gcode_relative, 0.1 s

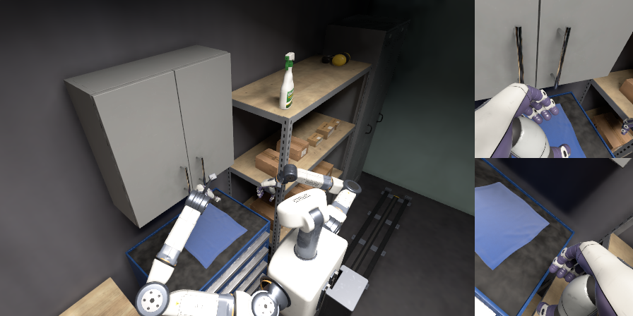R 454 -328 190, 0 14 -99, 98 19 3, 46, tips 15 16 124, 21 78 125, 4 77 125, -12 78 122, -27 80 109. L 487 19 438, -8 -68 -73, -100 9 3, 45, tips 15 -17 124, 21 -77 125, 4 -77 125, -13 -79 122, -27 -80 109. Base. Camera -165 576 1252, 55 -60 -59, -75 -66 -2

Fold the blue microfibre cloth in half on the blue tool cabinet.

T1 G91 G1 X12.2 Y2.3 Z-13.0 A0.1 B-1.8 C-0.2 S46.2
T2 G91 G1 X3.2 Y7.7 Z-22.8 A1.8 B0.1 C-0.9 S45.9
